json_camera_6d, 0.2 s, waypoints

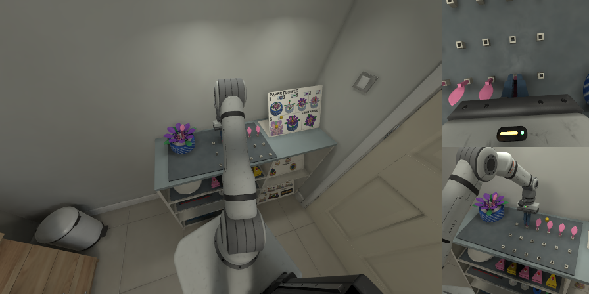R 15 -61 962, 6 83 55, -97 19 -18, 7. Camera 724, 0 -68 -73
{"arm": {"position": [0.015, -0.061, 0.962], "rotation": [0.251, 0.524, -0.814, -0.966, 0.188, -0.177], "gripper": 0.007}}

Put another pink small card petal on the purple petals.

{"arm": {"position": [0.015, -0.064, 0.959], "rotation": [0.251, 0.526, -0.813, -0.966, 0.188, -0.176], "gripper": 0.000}}
